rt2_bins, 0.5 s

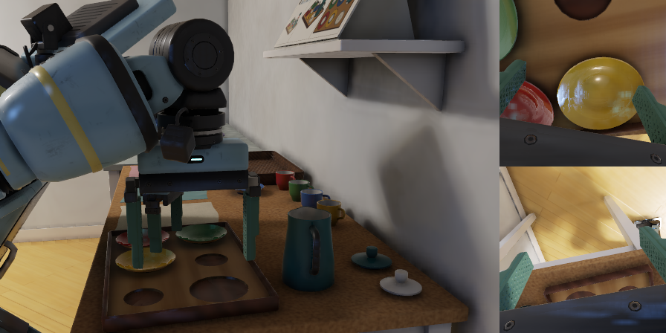R 392 -531 181, 0 0 -100, -100 0 0, 110. L 370 -138 66, 0 0 -100, -35 -94 0, 110. Base. Camera 352 -1037 378, 19 96 -20, 98 -20 0

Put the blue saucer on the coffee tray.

0 128 128 128 128 128 128 0 169 207 131 129 127 121 0 128 128 128
